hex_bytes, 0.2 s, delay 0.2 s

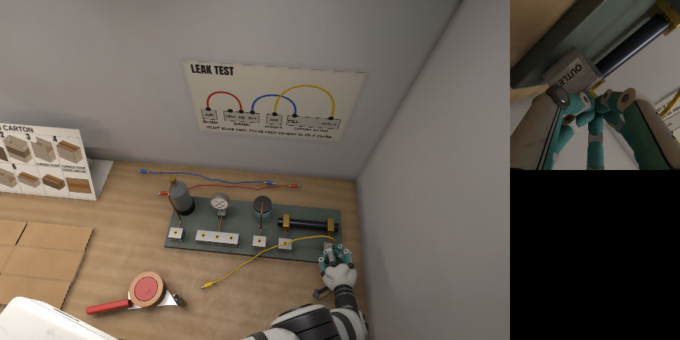R 263 981 293, 3 40 91, 10 -91 40, 12, tips 0 -12 143, 9 -2 142, 10 11 145, -8 13 146, -9 -2 142. Base. Camera 1069, 0 85 53, 100 0 0

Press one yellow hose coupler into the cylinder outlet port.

8018067F38DC7F1802FFF800800800800800800800800800800800800800800800800800800
